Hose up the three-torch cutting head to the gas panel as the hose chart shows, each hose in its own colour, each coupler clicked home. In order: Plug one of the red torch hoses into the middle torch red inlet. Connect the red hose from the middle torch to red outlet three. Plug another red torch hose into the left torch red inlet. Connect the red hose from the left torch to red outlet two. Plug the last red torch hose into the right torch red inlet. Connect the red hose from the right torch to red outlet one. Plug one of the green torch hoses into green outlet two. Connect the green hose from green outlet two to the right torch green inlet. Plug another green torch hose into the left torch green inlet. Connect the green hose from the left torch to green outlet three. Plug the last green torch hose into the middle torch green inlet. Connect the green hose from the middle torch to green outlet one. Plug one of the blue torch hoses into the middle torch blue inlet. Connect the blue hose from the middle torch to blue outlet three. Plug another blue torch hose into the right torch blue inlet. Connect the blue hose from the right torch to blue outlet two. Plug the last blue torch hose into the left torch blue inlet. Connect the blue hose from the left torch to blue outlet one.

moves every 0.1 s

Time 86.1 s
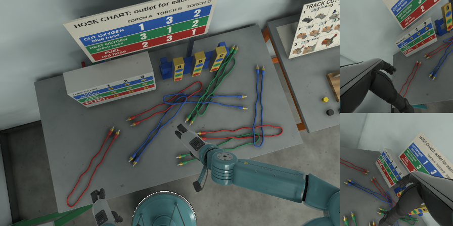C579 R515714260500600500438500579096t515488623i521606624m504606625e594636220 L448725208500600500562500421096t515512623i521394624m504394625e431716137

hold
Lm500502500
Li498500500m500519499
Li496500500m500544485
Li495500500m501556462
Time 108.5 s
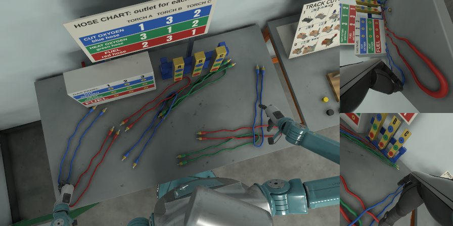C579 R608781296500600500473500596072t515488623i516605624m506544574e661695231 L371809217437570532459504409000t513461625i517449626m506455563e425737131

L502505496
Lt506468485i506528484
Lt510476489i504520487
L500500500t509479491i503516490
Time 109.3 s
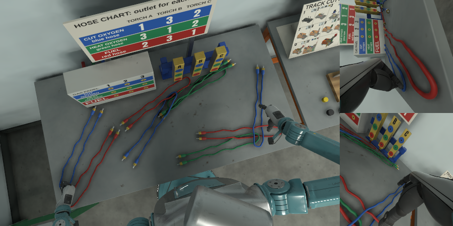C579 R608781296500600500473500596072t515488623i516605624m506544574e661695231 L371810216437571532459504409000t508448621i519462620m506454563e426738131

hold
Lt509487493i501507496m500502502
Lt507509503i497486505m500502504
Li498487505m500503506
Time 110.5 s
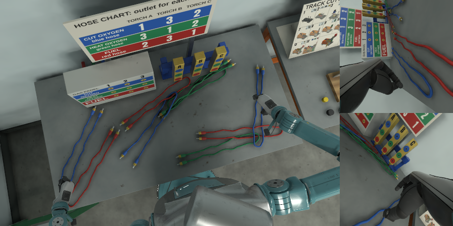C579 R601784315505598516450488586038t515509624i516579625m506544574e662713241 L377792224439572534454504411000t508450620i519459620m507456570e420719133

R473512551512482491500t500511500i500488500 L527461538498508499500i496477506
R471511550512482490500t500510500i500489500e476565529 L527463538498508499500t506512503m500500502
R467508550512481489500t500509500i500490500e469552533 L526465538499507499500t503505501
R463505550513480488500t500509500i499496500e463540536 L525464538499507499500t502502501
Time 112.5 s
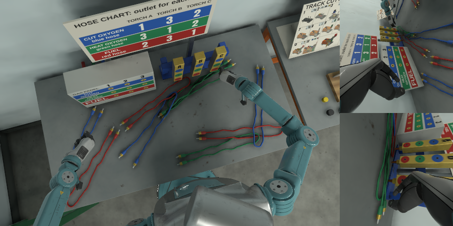C579 R571799358516574565405495530007t515531624i515562625m506544575e634753268 L411750268455576546428500431010t515471625i515437626m506456575e415673171

R501508502500500499500
R502516505
R504522507
R503525505
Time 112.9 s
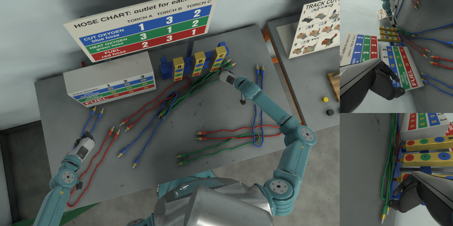C579 R572805360517574565405496530007t515531624i515562625m506544575e632755269 L411750268455576546428500431010t515471625i515437626m506456575e415673171

R501524503
R500517501
R500510500
hold
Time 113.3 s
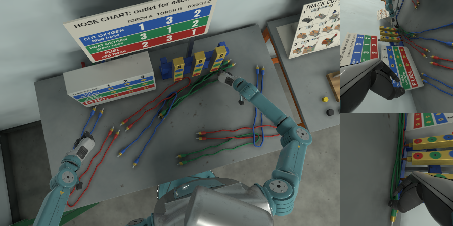C579 R572811360517574565405496529006t513531624i515562625m506544575e629757269 L411750268455576547428500431010t515471625i515437626m506456575e415673171

Rt502500500
R501503500
Rt502505500i500496500
Rt502504500 L500500501
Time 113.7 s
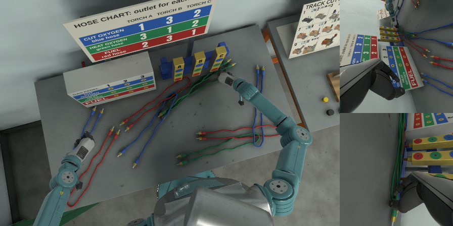C579 R572812360517574565405496529006t513532624i515562625m506544575e629758269 L411750268455576547428500431010t515471625i515437626m506456575e415673171

hold
Rt502504500i501494500
Rt502504500
Ri501494500
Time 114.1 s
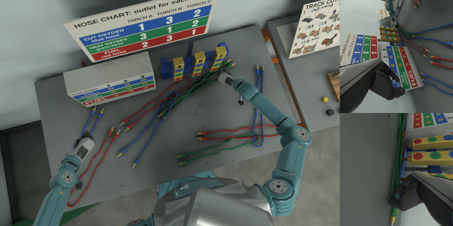C579 R572811360516574566405495529000t514536624i516559626m506544575e629757269 L411750268455576547428500431010t515471625i515437626m506456575e415673171

Rt501504500i501492499
Rt501504500i501492498
Rt501505500i501491498
Rt501505500i501491498
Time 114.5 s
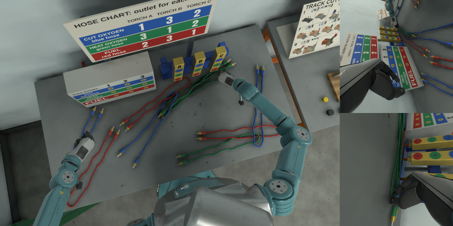C579 R572811360516574566405495529000t514538625i516556627m506544575e629757269 L411750268455576547428500431010t515471625i515437626m506456575e415673171

Rt501506500
Rt501507498m500500499
Rt503518493i504479492m500500497
Rt504529486i506468485
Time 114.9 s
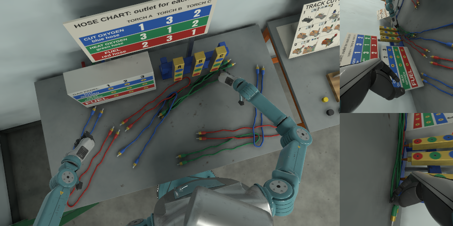C579 R572811360517574566405495529000t514539625i516555627m506544574e630757269 L411750268455576547428500431010t515471625i515437626m506456575e415673171

Rt505533483i507464481m500500497
Rm500500497
Rt505531484i507467482m500500497
Rm500500497
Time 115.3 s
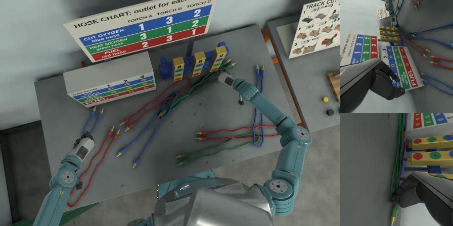C579 R572811361516574566405495529000t514541624i516553626m506544570e629757269 L411750268455576547428500431010t515471625i515437626m506456575e415673171

Rm500500497
Rm500500497
R502502500m500500497
R501497500498501498500m500500497
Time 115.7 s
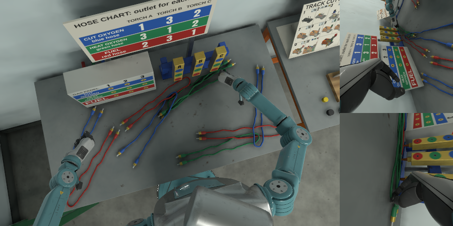C579 R572811361516574565405495529000t514541624i516553626m506544566e629757269 L411750268455576547428500431010t515471625i515437626m506456575e415673171

R504489498497501496500m500500497
R510477496497501496500t504530485i506468483m500501498
R518468492497502496500m500501498
R527465487497502495500t503525489i505473487
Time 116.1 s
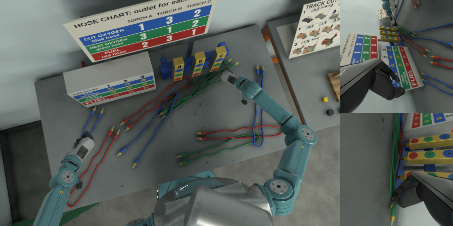C579 R576803358522576562405502531000t514541624i517553626m506545563e634753269 L411750268455576546428500431010t515471625i515437626m506456575e415673171

R528470488497502495500
R517483493498501497500t504527487i506471485
R505495498t504530485i506468483
Rt503525489i505473487
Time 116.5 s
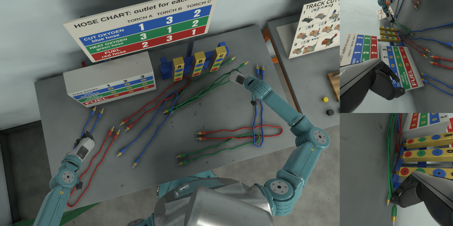C579 R583795355526576559406507533000t514541625i516552626m506545563e640747266 L411750268455576547428500431010t515471625i515437626m506456575e415673171

Rt503518493i504481492m500501499
Rt502516494i503483493
hold
hold
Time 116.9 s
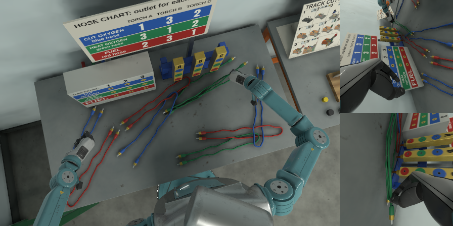C579 R583795355526576559406507533000t514541624i518554626m506546562e640747267 L411750268455576546428500431010t515471625i515437626m506456575e415673171

Rm500499501
hold
hold
hold
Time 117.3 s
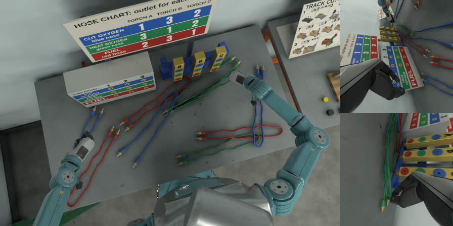C579 R583795355526576559406507533000t515541624i519554627m506545563e640747267 L411750268455576546428500431010t515471625i515437626m506456575e415673171

hold
hold
hold
hold
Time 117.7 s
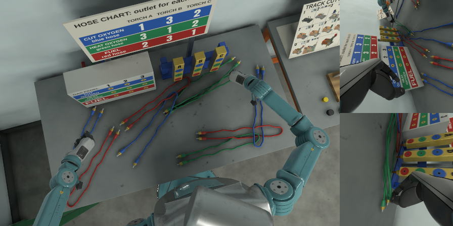C579 R583795355526576559406507533000t515541624i519554627m506545563e640747267 L411750268455576546428500431010t515471625i515437626m506456575e415673171

hold
hold
hold
hold
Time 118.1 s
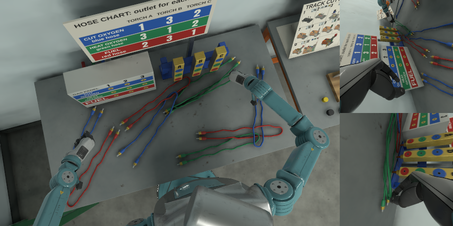C579 R583795355526576559406507533000t515541624i519554627m506545563e640747267 L411750268455576546428500431010t515471625i515437626m506456575e415673171

hold
hold
hold
hold
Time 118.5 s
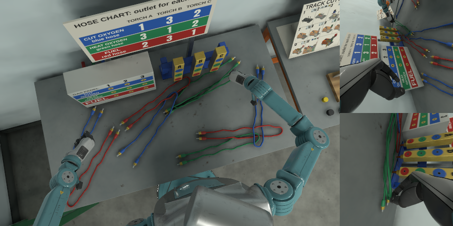C579 R583795355526576559406507533000t515541624i519554627m506545563e640747267 L411750268455576546428500431010t515471625i515437626m506456575e415673171

hold
hold
hold
hold
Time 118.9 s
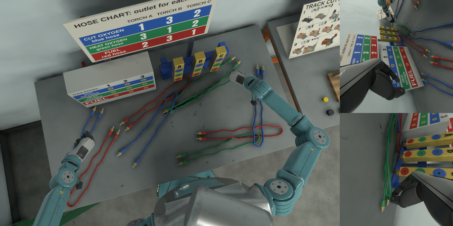C579 R583795355526576559406507533000t515541624i519554627m506545563e640747267 L411750268455576546428500431010t515471625i515437626m506456575e415673171

hold
hold
hold
hold
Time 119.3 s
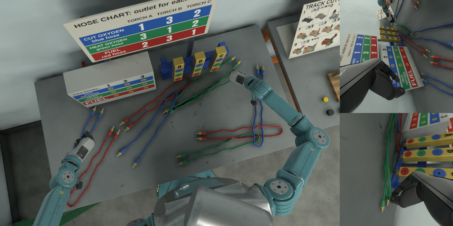C579 R583795355526576559406507533000t515541624i519554627m506545563e640747267 L411750268455576546428500431010t515471625i515437626m506456575e415673171

hold
hold
hold
R514487490498501497500
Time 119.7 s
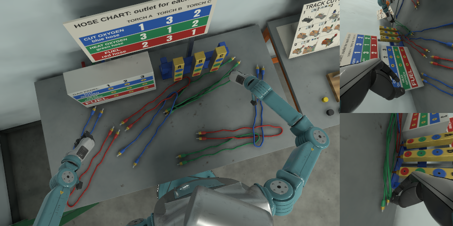C579 R583795355526576559406507533000t515541624i519554627m506545563e640747267 L411750268455576546428500431010t515471625i515437626m506456575e415673171

R527474480496502494500
R531465475495503492500t502516494i501479492
R528464474494504491500t503520492i502476490
R524464474493504491500t503522490i503473488
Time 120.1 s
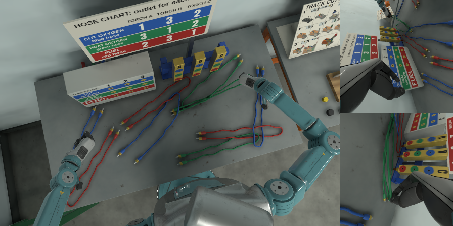C579 R595783345536576553408519535000t513542624i518552626m506545563e649737262 L411750268455576547428500431010t515471625i515437626m506456575e415673171

R522464473492504491500t505525489i504472487
R519463472492504491500t507527488i505474485
R517461472493505491500t510528487i505475485
R513461471493505492500t510522489i504483488
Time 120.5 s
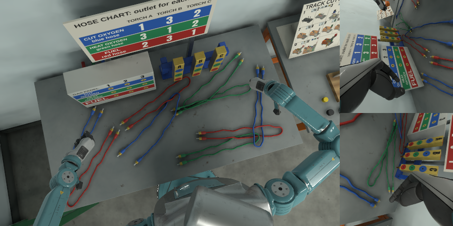C579 R603767334549576544414534538000t509552620i519535619m506545563e653729258 L411750268455576547428500431010t515471625i515437626m506456575e415673171

R511461469494504492500t506491504i497515506m500499504
R511460468494503493500m500498507
R513459467495503494500m500498508
R512459468496503495500t510523488i504482489m500500503
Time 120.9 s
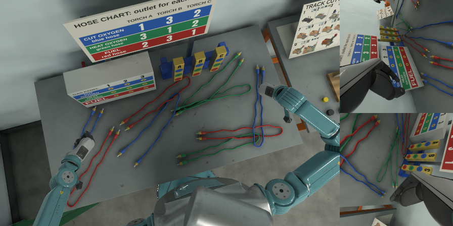C579 R609751320558573536419545539000t508549621i519540621m506543568e655723256 L411750268455576546428500431010t515471625i515437626m506456575e415673171

R511459469497502496500m500501498
R511457471i504483489m500500497
R511456473t506490505i497514506m500499500
R509454475501499499500m500498503
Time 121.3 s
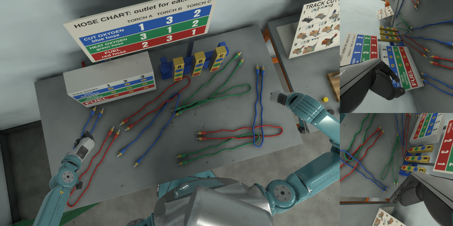C579 R613733308561572534421548539000t508552620i519537620m506545568e657718254 L411750268455576546428500431010t515471625i515437626m506456575e415673171

R507453478503498498500t507491504m500499504
R503457483505497497500m500500504e495489510
R501463488505497497500m500500504e496485506 Le500500499
R500466491505497498500e498479501 Le500501501
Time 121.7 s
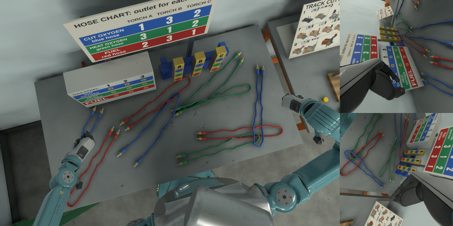C579 R615715301561568541421548539000t507549622i518542622m506544572e656713256 L411750268455576546428500431010t515471625i515437626m506456575e415673171

R500465493505497498500m500500502e498476497
R500463495506497497500e498475497
R499459497507496497500e497474497
R497454499507495497500e494470498
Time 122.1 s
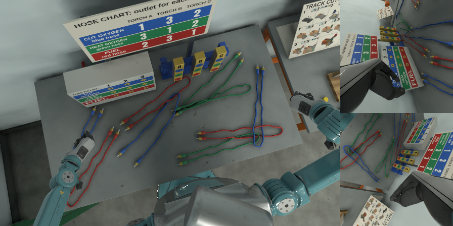C579 R615699299561562549421547539000t507549621i518542622m506544574e655703255 L411750268455576546428500431010t515471625i515437626m506456575e415673171

R497454500508495497500e493472498
R498461501508496498500e493478499
R499471502506496498500e495486500
R501481501505497498500
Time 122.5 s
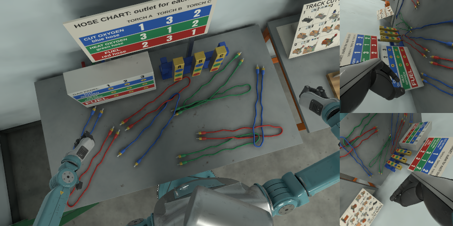C579 R614682300559555559420546538000t507549621i518542622m506544574e652693254 L411750268455576546428500431010t515471625i515437626m506456575e415673171

R501489500503498499500
R500495500
hold
hold
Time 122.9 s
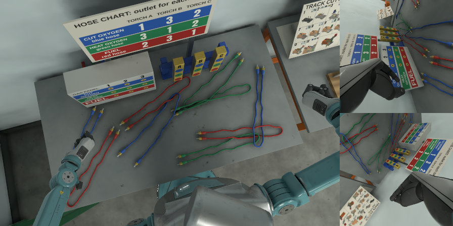C579 R614679300559553561420546538000t507549621i518542622m506544574e651692254 L411750268455576546428500431010t515471625i515437626m506456575e415673171

hold
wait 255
R501506500500500502500t507494503i498510503
R503515499499499504500t507489503i498514504
R505529498498498509500t506485503i497517504
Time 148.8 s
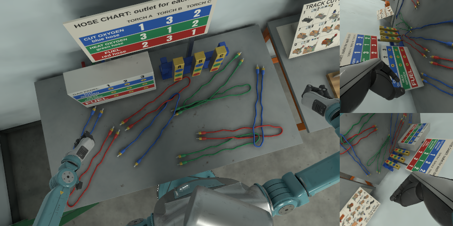C579 R614682300557554561418544537000t507548622i518542623m506544574e653694253 L411750268455577546428500431010t515471625i515437626m506456575e415673171

R506542497496498514500t506484502i497518503
R507553495493499518500t506486502i497518503
R507559493492500520500t506491501i498514501
R506562494490502523500t503497501i500506500
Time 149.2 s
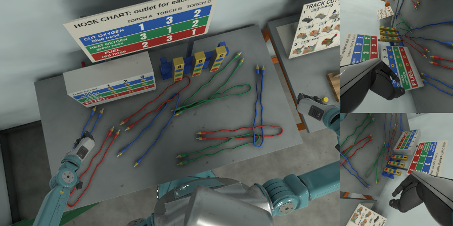C579 R616700298544569558410529534003t513533624i516559626m506544574e662711242 L411750268455577546428500431010t515471625i515437626m506456575e415673171

R506563496489504525500i500502499e512545454 Le500500499
R507563498487507526500e506541456
R506562498487510526500e502537455
R506562498486514525500e499529456
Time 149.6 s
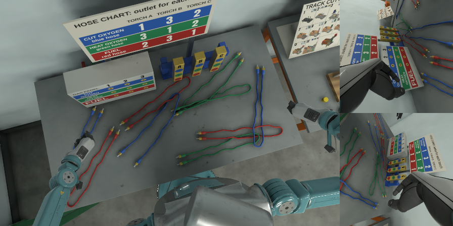C579 R618731296516590540409499541006t515531625i516562625m506544574e665728222 L411750268455577547428500431010t515471625i515437626m506456575e415673171

R506561497486518523500e496525460
R508561497486521521500e494520463
R508561498487524519500e492517467
R506564497487527515500e492513471
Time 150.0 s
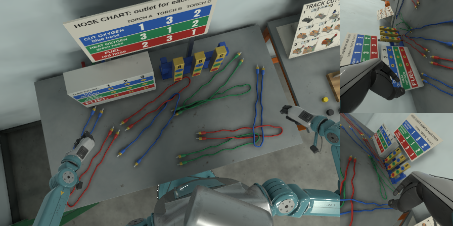C579 R620757294495598519428483568006t515532625i516562625m506544574e663737207 L411750268455577546428500431010t515471625i515437626m506456575e415673171

R503566495488528512500e492510475
R501567495490529507500e493509479
R501564495492529503500e493510487
R502554496494525499500e494512494
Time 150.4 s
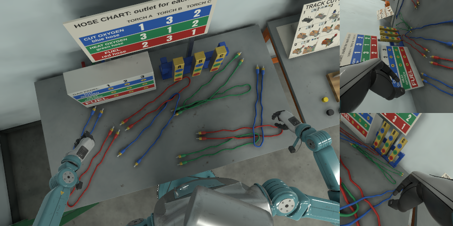C579 R621785292488599507464489593006t515532625i516562625m506544574e660741198 L411750268455576546428500431010t515471625i515437626m506456575e415673171

R502542498495520496500e494517499
R500528500497514496500e496513503
R499517500499509497500e499505504
R500507500500504498500
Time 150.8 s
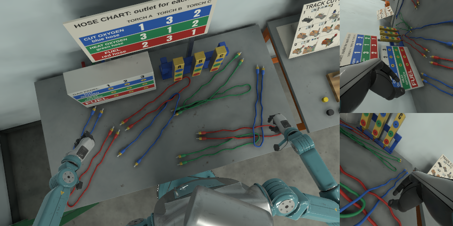C579 R621799291493600504485495599006t515532625i516562625m506544574e658746199 L411750268455576546428500431010t515471625i515437626m506456575e415673171

R500502500
R500500501500500499500
hold
hold
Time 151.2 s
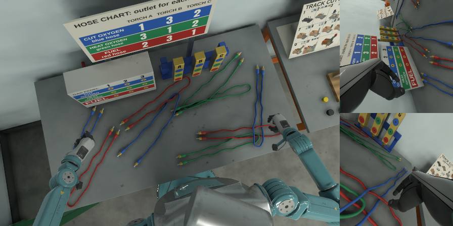C579 R621799291494600504486495599006t515532625i516562625m506544574e659746199 L411750268455576546428500431010t515471625i515437626m506456575e415673171

R501504500
R501510500
R503520500
R505526500
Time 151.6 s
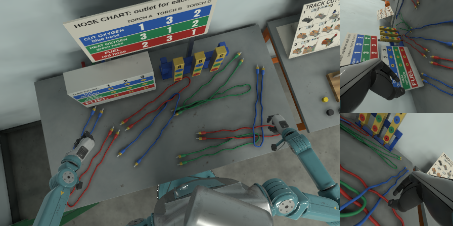C579 R622804291494600504486495599006t515532625i516562625m506544574e658747200 L411750268455576546428500431010t515471625i515437626m506456575e415673171

R506522500500501499500e509484509
R501514500500501500500e517465523
R497507499500499501500e514469519
Re505488507
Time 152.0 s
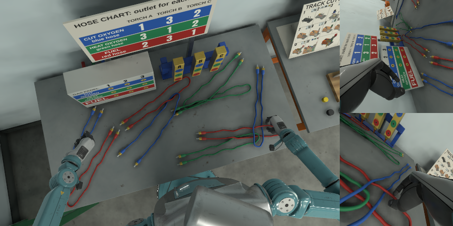C579 R622811291494600504486495599006t515532625i516562625m506544574e663738206 L411750268455577546428500431010t515471625i515437626m506456575e415673171

hold
R500500500t500504500i500499501
Rt500506500i500497501
Rt500506500i500496500
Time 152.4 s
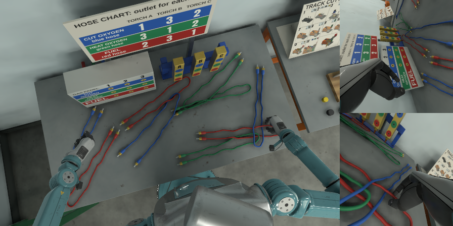C579 R622811291494600504486495599004t515534625i516561626m506544574e663737206 L411750268455577546428500431010t515471625i515437626m506456575e415673171

Rt500506500i501493500
Rt500505500i501493500
Rt500505500
Rt500508499i501492498
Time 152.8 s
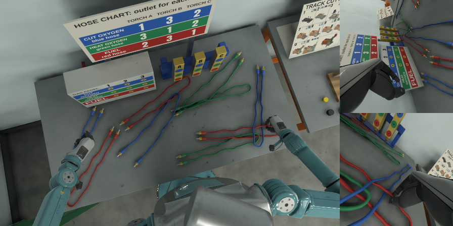C579 R622811291494600504486495599000t515537626i516557627m506544574e663737206 L411750268455576546428500431010t515471625i515437626m506456575e415673171

Rt500508499i501495499
Rt501515495i502484495m500500499
Rt503525489i505472488m500500497
Rt504535482i507463481
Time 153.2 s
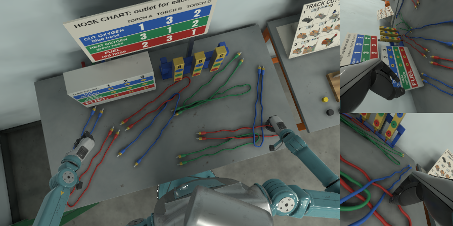C579 R622811291494600504486495599000t516539626i516554626m506544573e663737206 L411750268455576546428500431010t515471625i515437626m506456575e415673171

Ri507466482m500500497
Rm500500497
Rm500500497
R500497501m500500497
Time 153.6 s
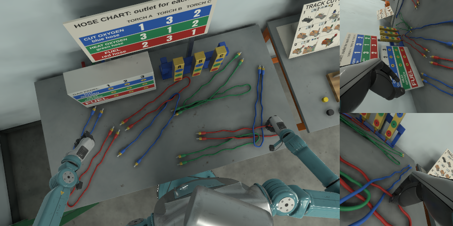C579 R622811291494600504486495599000t516539625i517551626m506544569e663737206 L411750268455576546428500431010t515471625i515437626m506456575e415673171

R500492502499499499500m500500497
R502482503498497498500m500500497e506480509
R505470505497496498500m500500497e508469510
R510460505497496497500m500500497e505471505
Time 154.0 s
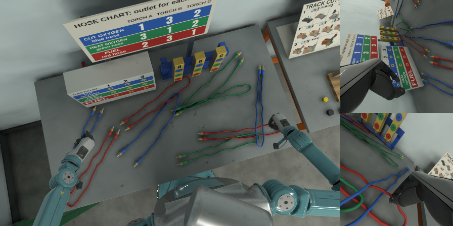C579 R624801292496600501482498598000t516540625i517551625m506544565e665730209 L411750268455576547428500431010t515471625i515437626m506456575e415673171

R515455505496496497500e503479497
R517452506496495497500i506469483m500501498e501484497 Le500499501
R517451509495494497500e501488502 Le500500501
R514452510494493496500e501493509
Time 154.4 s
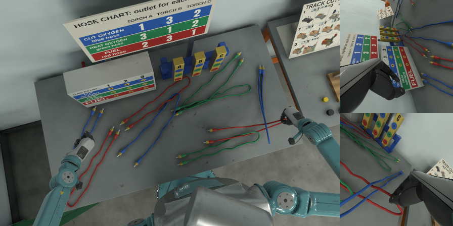C579 R631781295501600495475506597000t516540625i517551625m506545563e666723208 L411750268455576547428500431010t515471625i515437626m506456575e415673171

R511451511494492495500e501495517
R508450512494492495500e502496522
R506449514494492495500
R503450516494492495500
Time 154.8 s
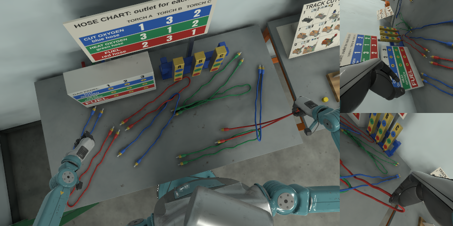C579 R634760300509599487464516592000t516540625i517550625m506545563e666721217 L411750268455576546428500431010t515471625i515437626m506456575e415673171

R499452517495492495500
R496452518496493494500
R494452518496493494500
R492453519497494494500
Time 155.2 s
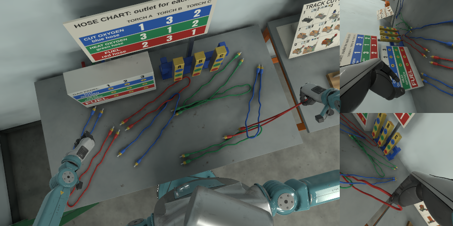C579 R633740307519597482456524587000t516540625i517550625m506545563e664716234 L411750268455576546428500431010t515471625i515437626m506456575e415673171

R491453520499496495500
R491453519501497495500t503534483
R490454517502498495500
R490453515505498495500e482481530
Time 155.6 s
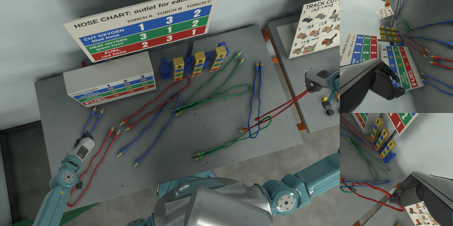C579 R629720315526595485454526585000t516540625i517550625m506545563e658711251 L411750268455576546428500431010t515471625i515437626m506456575e415673171

R488451513507498494500e482477525
R486450512509498494500
R484451512510499494500
R482453512511499494500
